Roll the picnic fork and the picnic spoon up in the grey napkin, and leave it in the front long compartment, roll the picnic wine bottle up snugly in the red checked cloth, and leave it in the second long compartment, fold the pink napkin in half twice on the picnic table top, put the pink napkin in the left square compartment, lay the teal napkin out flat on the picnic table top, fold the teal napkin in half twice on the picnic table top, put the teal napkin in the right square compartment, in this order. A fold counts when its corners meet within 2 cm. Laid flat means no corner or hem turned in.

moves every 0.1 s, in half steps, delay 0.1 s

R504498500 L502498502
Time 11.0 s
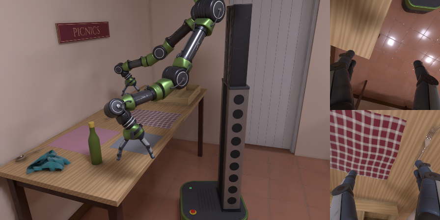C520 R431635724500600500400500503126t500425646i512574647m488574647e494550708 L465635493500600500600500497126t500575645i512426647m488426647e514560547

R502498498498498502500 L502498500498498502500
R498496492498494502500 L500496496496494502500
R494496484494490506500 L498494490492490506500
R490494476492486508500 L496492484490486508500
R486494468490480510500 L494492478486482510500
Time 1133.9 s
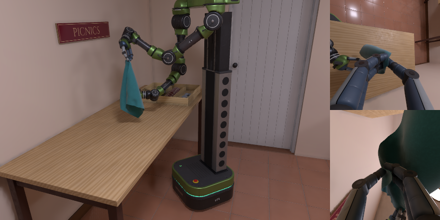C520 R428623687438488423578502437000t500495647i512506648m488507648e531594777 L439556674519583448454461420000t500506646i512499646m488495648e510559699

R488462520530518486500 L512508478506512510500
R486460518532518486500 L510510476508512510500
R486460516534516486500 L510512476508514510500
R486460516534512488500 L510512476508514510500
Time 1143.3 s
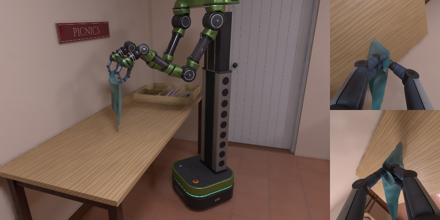C520 R400583700463591483585541534000t500495647i512504647m488507648e498583757 L429583639463591483419459459000t500506645i512498647m488496648e537582672

R464500484498500504500 L466502482
R460502484498500504500 L460504478498498506500
R456510483498500506500 L456512479498498506500
R452520481496500506500 L456522479498498508500
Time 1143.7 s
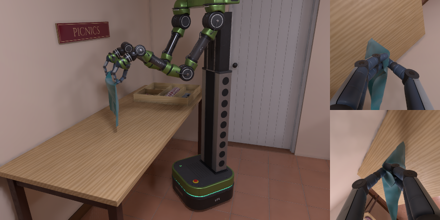C520 R393584697461590482584543534000t500495647i512504647m488507648e494580756 L422584636461590482420457458000t500506645i512498647m488496648e534580671

R460540482496500508500 L464538482496500508500
R474554488496500508500 L478550490
R502564502 L504560502498500504500
R528566514 L530562512
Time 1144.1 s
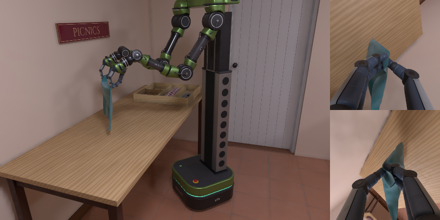C520 R388592695458589480582546533000t500495647i512504647m488507648e494580756 L417592634458589480422454458000t500506645i512498647m488496648e534580671

R546562521 L546560519498500504500
R552556523498500502500 L554556523
R556552525498500502500 L556554525
R556550525 L558554525500500502500
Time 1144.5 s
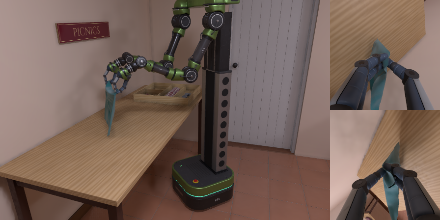C520 R395602699457588479582548533000t500495647i512504647m488507648e503586761 L425602637456588480423452459000t500506645i512498647m488496648e544586674

R556552525500500502500 L558552525
R556552525500500502500 L558552523500500502500
R556552527500500502500 L556550523498500502500
R558550527 L556550523
